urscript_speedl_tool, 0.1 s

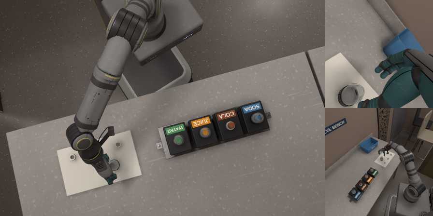R -172 995 -61, 0 100 0, 36 0 -93, 54, tips 13 6 105, 18 72 106, 3 72 105. Base. Camera 1094, 0 99 14, 100 0 0

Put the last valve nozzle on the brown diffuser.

speedl(in_tool([-0.002, -0.008, 0.008, 0.00, 0.00, 0.00]), a=5)
rq_move(86)
set_thumb([0.000, 0.000, 0.000])
set_index([0.000, 0.000, 0.000])
set_middle([0.000, 0.000, 0.000])
set_base([0.000, 0.000, 0.00])
